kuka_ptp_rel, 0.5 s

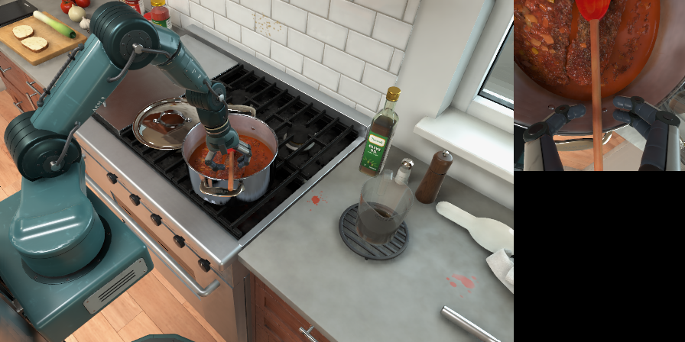R joints -63 72 45 106 -22 22 49, 476 43 150, 12 -16 -98, 78 -60 19, 31, tips 0 -23 108, 10 22 109, -10 22 109. Torso joints 905. Camera 20 -489 900, 48 47 -74, 69 -72 0

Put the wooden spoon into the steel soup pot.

PTP_REL {A1 4.86, A2 -2.73, A3 -17.88, A4 5.08, A5 16.97, A6 10.88, A7 -18.27}
GRIP(42.9)
SET_thumb({thumb_x 0.0, thumb_y -6.2, thumb_z 1.0})
SET_index({index_x 0.0, index_y 6.9, index_z 2.1})
SET_middle({middle_x 0.0, middle_y 7.6, middle_z 2.0})
